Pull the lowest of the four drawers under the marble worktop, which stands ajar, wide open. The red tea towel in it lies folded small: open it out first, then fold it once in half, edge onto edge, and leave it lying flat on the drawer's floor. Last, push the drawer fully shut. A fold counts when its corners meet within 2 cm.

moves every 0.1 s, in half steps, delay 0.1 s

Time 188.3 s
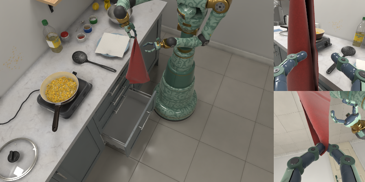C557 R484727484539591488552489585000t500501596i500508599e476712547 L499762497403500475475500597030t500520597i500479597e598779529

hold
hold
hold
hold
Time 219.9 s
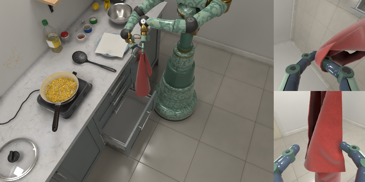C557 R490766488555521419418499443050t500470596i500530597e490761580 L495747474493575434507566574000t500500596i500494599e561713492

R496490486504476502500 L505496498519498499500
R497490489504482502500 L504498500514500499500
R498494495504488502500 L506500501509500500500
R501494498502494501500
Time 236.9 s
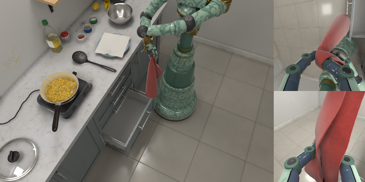C557 R512771482526537411404499472000t500496598i500505598e499768582 L509754473529594480424535555000t500500595i500494599e559714495

R481488510513478505500 L504492502506496510500
R482486509513478505500 L504492502506496510500
R481484506514480507500 L504492502506498510500
R479484505513480509500 L503490504508498511500
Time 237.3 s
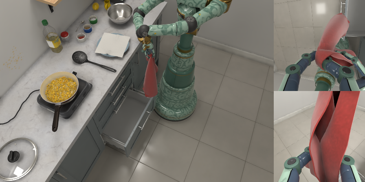C557 R508769484538546420410499457000t500496598i500505598e489759580 L508753473523596484421527555000t500500595i500495599e561714493

R480484503513480509500 L503492504508496511500
R480484503513480509500 L501492503508496511500
R478482502513482509500 L502492501507498513500
R478482502515482510500 L504490502507498513500
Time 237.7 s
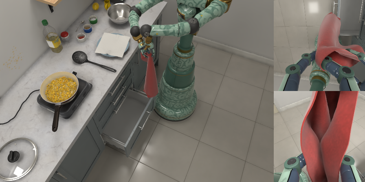C557 R502766484546557431417498444000t500496598i500505598e484754575 L507751473515598490418518554000t500500595i500495599e564714490

R480482503515480510500 L503490504508496511500
R480480503513480509500 L501492503508496511500
R483480502512482511500 L501492503509498514500
R484480501513484514500 L503492504509498514500
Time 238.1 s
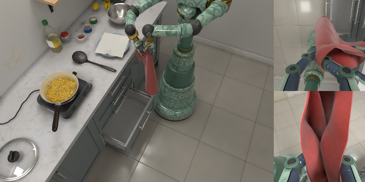C557 R497763485550567445426499432000t500496598i500505598e481749569 L506750474506600496415507553000t500500595i500494599e567714487

R485478499513484514500 L503492504508496515500
R486478497513482514500 L501492503508496515500
R486478497512482515500 L501490503508496515500
R485476499512484515500 L501490503508496515500
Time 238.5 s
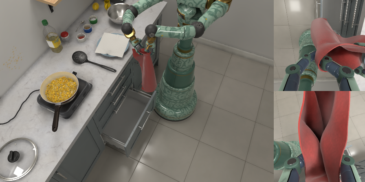C557 R493759484549577458436499423000t500496598i500505598e479744562 L505748474495600502414494551000t500500595i500494599e570716484

R485476499512484515500 L503490504508498515500
R486478497512484515500 L503492504509498514500
R489482499510488512500 L503494504508498511500
R495488502507492508500 L502494501504498509500
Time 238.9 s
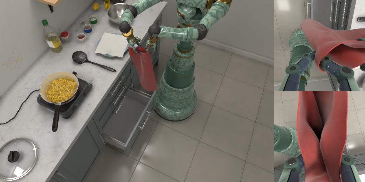C557 R489754484544585471446499416000t500496598i500505598e479739555 L505747474484598508414482548000t500500595i500494599e573718482

R499492502
R502496501502498501500
L505498503
hold
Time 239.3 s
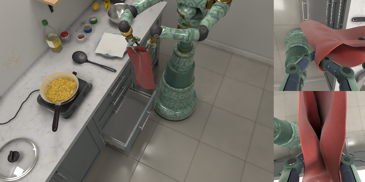C557 R488753484543587475448500414000t500496598i500505598e479738554 L504746474481598509415479548000t500500595i500494599e574718481

hold
hold
hold
hold
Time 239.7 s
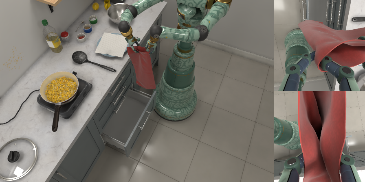C557 R488753484543587474448500414000t500496598i500505598e479738554 L504746474481598509415479548000t500500595i500494599e574718481

hold
hold
hold
hold
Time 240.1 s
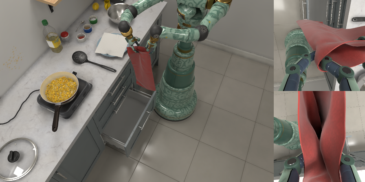C557 R488753484543587474448500414000t500496598i500505598e479738554 L505746474481598509415479548000t500500595i500494599e574718481

hold
hold
hold
hold
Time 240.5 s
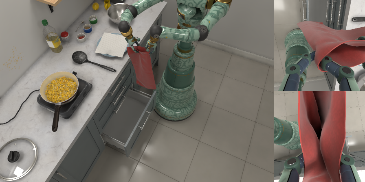C557 R488753484543587474448500414000t500496598i500505598e479738554 L505746474481598509415479548000t500500595i500494599e574718481

hold
hold
hold
hold
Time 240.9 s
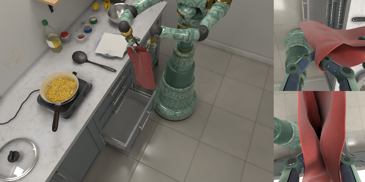C557 R488753484543587474448500414000t500496598i500505598e479738554 L504746474481598509415479548000t500500595i500494599e574718481

hold
hold
hold
hold
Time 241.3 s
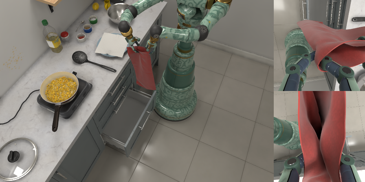C557 R488753484543587474448500414000t500496598i500505598e479738554 L504746474481598509415479548000t500500595i500494599e574718481

hold
hold
hold
hold
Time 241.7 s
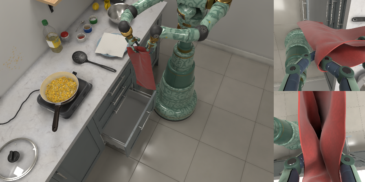C557 R488753484543587474448500414000t500496598i500505598e479738554 L504746474481598509415479548000t500500595i500494599e574718481

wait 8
Lt500485491
L505494503t500490494i500523485
L506490501t500504499i500506494
L507486499t500506501i500501497
L512474499t500517501i500490497
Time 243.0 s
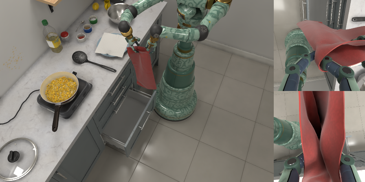C557 R488753484543587474448500414000t500496598i500505598e479738554 L505745474481598509415479548000t500501595i500494598e574717481

L514464494t500511502i500495498
R504496502502500505500 L516468483497500505500t500513500i500488499
R501494503504498509500 L516480474494500508500t500505500i500494500
R498490504507498513500 L513498462490500511500t500505500i500493501
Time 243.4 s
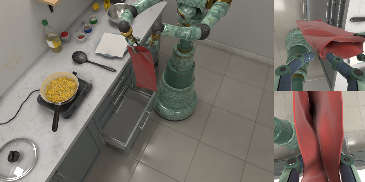C557 R488753484541588475448500414000t500496598i500505598e478737553 L507739471479598508415478548019t500516596i500486596e577715479

R497490505509498516500 L509516453486502513500t500504500i500495501
R497490505510498519500 L507526447484502517500t500503500e523514487
R497488505512498520500e497476485 L507526447484500517500e525512491
R498488504512498520500e496468486 L509524448484500517500
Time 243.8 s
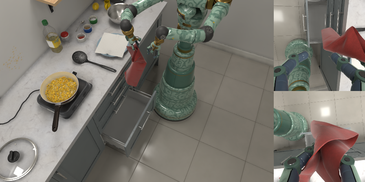C557 R487751485530594482450500414000t500496598i500505598e478733551 L508743460469595498418475551029t500520596i500480597e582717476

R497488505510498519500e495468488 L507524452485502515500
R497490505508498515500e496474491 L507520461486502513500
R500494504506498510500e497480492 L505514473491500509500
R503496504 L505506487495500504500
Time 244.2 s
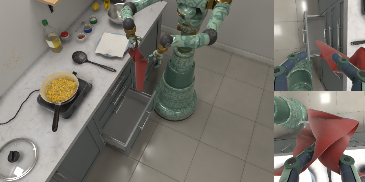C557 R485750485518598489451500413000t500496598i500505598e477727550 L509748450460591489421472554030t500521596i500480597e586721475

R504496502501500503500
hold
R504498502
hold
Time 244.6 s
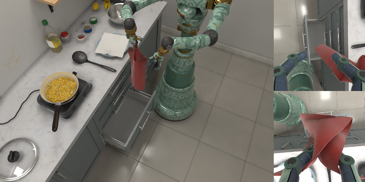C557 R485749485516598490451500413000t500496598i500505598e477727550 L509748449459590488421472555030t500521596i500480597e586721475

hold
hold
R505500503
hold
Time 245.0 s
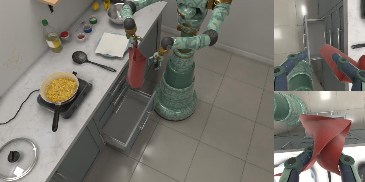C557 R485749486516598490451500413000t500496598i500505598e477727550 L509748449459590488421472555030t500521596i500480597e586721475

R504498502
hold
hold
hold
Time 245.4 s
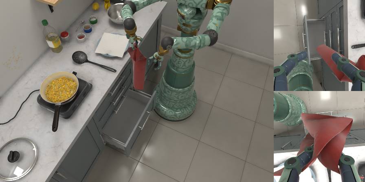C557 R485750486516598490451500413000t500496598i500505598e477727550 L509748449459590488421472555030t500521596i500480597e586721475

hold
hold
hold
hold
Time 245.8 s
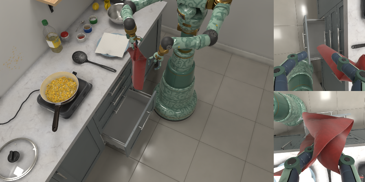C557 R485750486516598490451500413000t500496598i500505598e477727550 L509748449459590488421472555030t500521596i500480597e586721475

hold
hold
hold
hold
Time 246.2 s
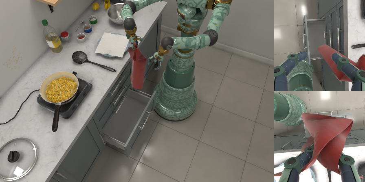C557 R485750486516598490451500413000t500496598i500505598e477727550 L509748449459590488421472555030t500521596i500480597e586721475

hold
hold
hold
hold
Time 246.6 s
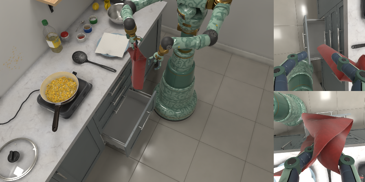C557 R485750486516598490451500413000t500496598i500505598e477727550 L509748449459590488421472555030t500521596i500480597e586721475

hold
hold
hold
hold
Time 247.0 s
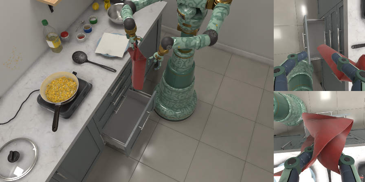C557 R485750486516598490451500413000t500496598i500505598e477727550 L509748449459590488421472555030t500521596i500480597e586721475

hold
L505498503
R499494497497502501500 L512500504496506503500
R491490491495502504500 L519502508494514503500
R484484483492504507500 L527504510492522507500
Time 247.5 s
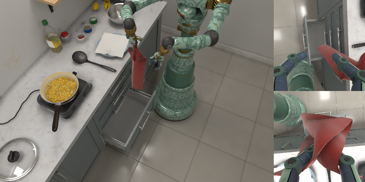C557 R484749485515598489451498413000t500496598i500505598e477727550 L510748450457590487424472559030t500521596i500480597e588722474

R480480478488504510500 L534506513489528508500
R478480477487504511500 L536506512486532509500
R476480476487506511500 L536508512486532509500
R476478476488506510500 L535508514487532507500
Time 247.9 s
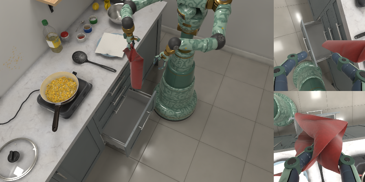C557 R478745479507598479448486416000t500496598i500505598e477724548 L517750452449586490441475577030t500521596i500480597e599726471

R476478476488504510500 L535508514487532507500
R476480476487504511500 L535506514486532509500
R476480476487506511500 L536506512486532509500
R478480477487506511500 L536506512488532510500
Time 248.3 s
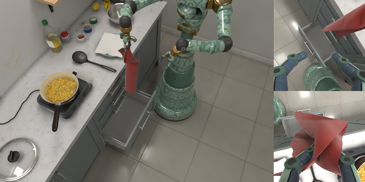C557 R472741473499596470446475420000t500496598i500505598e478722545 L524752455443582494463481591030t500521596i500480597e609730471

R478480477487506511500 L534506513489532508500
R475480478488506510500 L534508513487532507500
R474480477488504510500 L534508513486532509500e539504503
R476480476487504511500 L534506513486532509500
